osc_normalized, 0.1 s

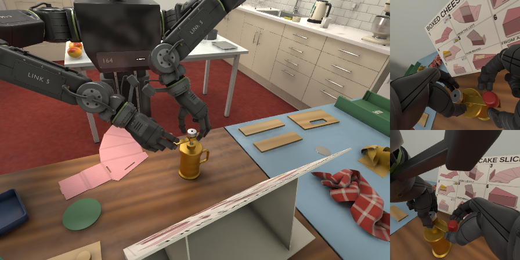R 525 65 957, -23 67 -71, 95 32 0, 24, tips 13 21 105, 20 58 106, 5 57 105, -8 34 56, -18 33 50. L 515 127 956, -1 -1 -100, -69 -72 2, 34, tips 13 -16 105, 19 -63 105, 6 -63 106, -8 -33 55, -18 -33 50. Base. Camera 957 -46 1316, -74 31 -59, 34 94 7

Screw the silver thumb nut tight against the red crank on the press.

[0.000, -0.002, 0.000, 0.000, 0.000, 0.000, 0.40, 0.000, 0.000, 0.000, 0.000, 0.000, 0.000, 0.000, 0.000, 0.000, 0.000, 0.000, 0.000, 0.000, 0.000, 0.000, 0.001, -0.003, 0.001, 0.002, -0.001, 0.024, 0.15, 0.000, 0.000, 0.000, 0.000, 0.000, 0.000, 0.000, 0.000, 0.000, 0.000, 0.000, 0.000, 0.000, 0.000, 0.000, 0.000, 0.000, 0.000]
